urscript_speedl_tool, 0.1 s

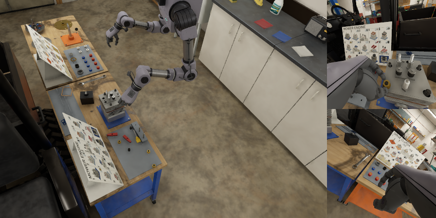R -297 1098 1474, 1 100 0, -89 1 -46, 19, tips 15 22 124, 23 71 125, 5 43 74, -11 40 66, -27 37 60. L -158 1090 906, -33 91 26, 46 -9 88, 9, tips 13 -30 124, 22 -65 125, 5 -43 74, -11 -40 66, -27 -38 60. Base. Camera 1256, 7 78 62, 100 -9 0

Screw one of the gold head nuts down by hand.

speedl(in_tool([0.000, 0.000, 0.000, 0.00, 0.00, 0.00]), a=5) # right
rq_move(203) # right
set_thumb([0.000, 0.000, 0.000]) # right
set_index([0.000, 0.000, 0.000]) # right
set_middle([0.000, 0.000, 0.000]) # right
set_ring([0.000, 0.000, 0.000]) # right
set_little([0.000, 0.000, 0.000]) # right
speedl(in_tool([0.013, 0.010, 0.009, 0.00, 0.00, 0.00]), a=5) # left
rq_move(227) # left
set_thumb([0.000, 0.000, 0.000]) # left
set_index([0.000, 0.000, 0.000]) # left
set_middle([0.000, 0.000, 0.000]) # left
set_ring([0.000, 0.000, 0.000]) # left
set_little([0.000, 0.000, 0.000]) # left
set_base([0.000, 0.000, 0.00])
